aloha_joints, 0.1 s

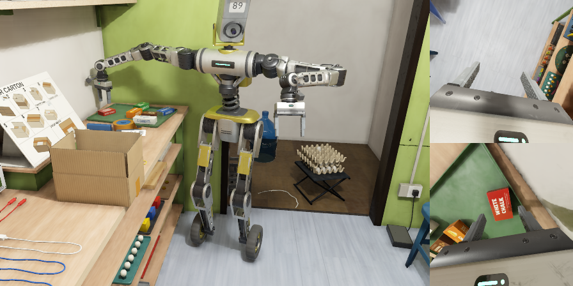R joints 79 110 -109 48 113 -71 -51, 59 -767 88, 0 0 -100, -27 -96 0, 70. L joints 46 86 -45 124 67 -80 63, 408 398 179, 38 17 -91, 42 -91 1, 90. Torso joints 437. Base. Camera 1733 611 675, -86 -34 -38, -38 93 1
[0.810, 1.498, -0.789, 2.159, 1.161, -1.405, 1.098, 0.82, 1.377, 1.924, -1.897, 0.845, 1.975, -1.248, -0.886, 0.64, 0.437, 0.000, 0.000, 0.000]

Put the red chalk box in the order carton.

[0.810, 1.497, -0.789, 2.158, 1.161, -1.405, 1.098, 0.82, 1.408, 1.923, -1.968, 0.840, 2.001, -1.213, -0.895, 0.59, 0.437, 0.000, 0.000, 0.000]
